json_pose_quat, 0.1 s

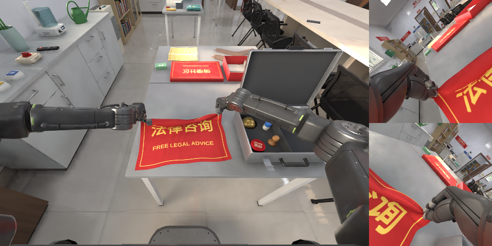R 643 -172 851, 7 1 -100, 98 20 7, 0, tips 12 31 106, 19 40 105, 6 41 107, -9 36 47, -19 35 43. L 571 184 892, 24 0 -97, -97 0 -24, 0, tips 12 -30 105, 19 -39 104, 6 -40 106, -8 -36 47, -18 -35 42. Base. Head 0 50. Camera 132 0 1378, 64 0 -77, 0 -100 0
{"right": {"position": [0.643, -0.172, 0.851], "rotation": [0.022, 0.631, 0.775, 0.026], "gripper": 0.000, "thumb": [0.012, 0.031, 0.106], "index": [0.019, 0.040, 0.105], "middle": [0.006, 0.041, 0.107], "ring": [-0.009, 0.036, 0.047], "little": [-0.019, 0.035, 0.043]}, "left": {"position": [0.571, 0.184, 0.892], "rotation": [0.084, -0.701, 0.703, -0.084], "gripper": 0.000, "thumb": [0.012, -0.030, 0.105], "index": [0.019, -0.039, 0.104], "middle": [0.006, -0.040, 0.106], "ring": [-0.008, -0.036, 0.047], "little": [-0.018, -0.035, 0.042]}, "base": [0.000, 0.000, 0.000], "head": [0.000, 0.871]}

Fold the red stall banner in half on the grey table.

{"right": {"position": [0.638, -0.172, 0.855], "rotation": [0.027, 0.632, 0.774, 0.032], "thumb": [0.014, 0.055, 0.096], "index": [0.017, 0.031, 0.100], "middle": [0.004, 0.030, 0.100], "ring": [-0.009, 0.036, 0.046], "little": [-0.018, 0.035, 0.043]}, "left": {"position": [0.568, 0.186, 0.892], "thumb": [0.015, -0.058, 0.094], "index": [0.016, -0.029, 0.099], "middle": [0.004, -0.029, 0.099], "little": [-0.018, -0.034, 0.043]}}
